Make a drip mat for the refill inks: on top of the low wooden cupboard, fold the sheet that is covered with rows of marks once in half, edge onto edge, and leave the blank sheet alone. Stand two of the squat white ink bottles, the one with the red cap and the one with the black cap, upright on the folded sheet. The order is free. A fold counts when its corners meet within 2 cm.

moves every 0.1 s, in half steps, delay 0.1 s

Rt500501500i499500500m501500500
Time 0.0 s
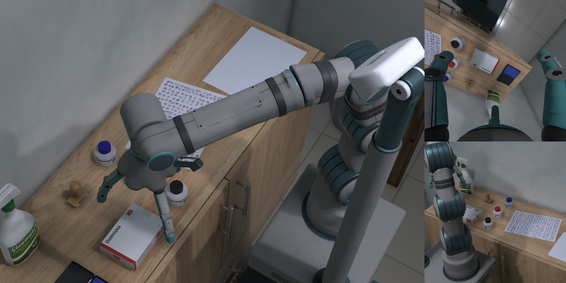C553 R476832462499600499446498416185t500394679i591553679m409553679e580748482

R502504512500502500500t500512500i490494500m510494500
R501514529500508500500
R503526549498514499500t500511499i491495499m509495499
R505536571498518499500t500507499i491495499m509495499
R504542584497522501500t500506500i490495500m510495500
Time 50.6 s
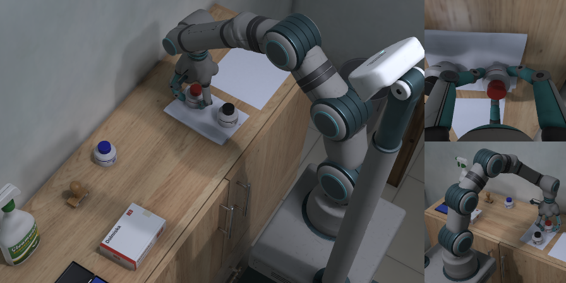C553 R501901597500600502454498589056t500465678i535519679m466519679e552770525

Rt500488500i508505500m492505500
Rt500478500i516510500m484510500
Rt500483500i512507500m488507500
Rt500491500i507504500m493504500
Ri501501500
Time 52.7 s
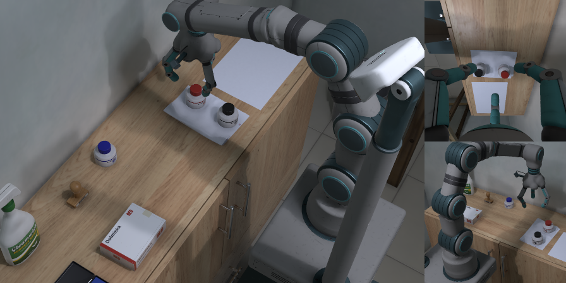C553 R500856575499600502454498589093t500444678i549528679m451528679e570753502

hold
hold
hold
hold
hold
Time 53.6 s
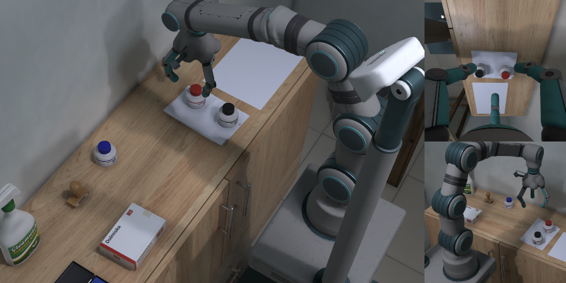C553 R500856575500600502454498589093t500444678i549528679m451528679e570753502

done
